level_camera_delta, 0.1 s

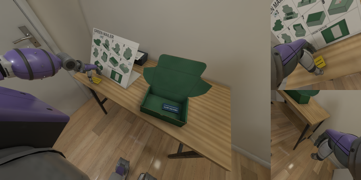R 413 455 -249, 0 100 0, 26 0 97, 31, tips 15 24 124, 20 70 126, 4 69 125, -12 70 122. L -283 458 472, 0 100 0, -40 0 -92, 74, tips 15 -2 125, 21 -91 126, 4 -91 125, -13 -92 121. Base. Head 25 52. Camera 1306, 0 79 62, 100 0 0

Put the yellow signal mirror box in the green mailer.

R500500500500500500501t500500500m500500500r500500500 L482511512500500500501t500500500i500500500m500500500r500501500
